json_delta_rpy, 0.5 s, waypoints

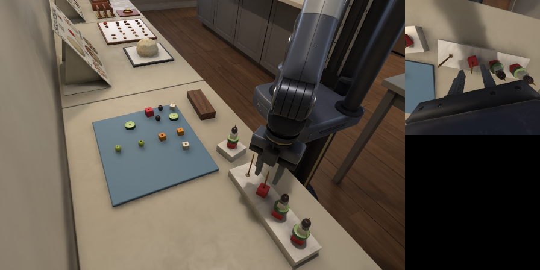R 373 273 109, 0 0 -100, -48 88 0, 38. Base. Camera 714 554 590, -35 -66 -66, -90 43 5

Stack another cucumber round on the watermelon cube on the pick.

{"arm": {"position": {"x": -1.0, "y": -0.9, "z": 30.7}, "rotation": {"roll": -0.1, "pitch": 0.1, "yaw": 0.0}}, "base": {"forward": 0.1, "left": 0.2, "turn_left": 0.0}}
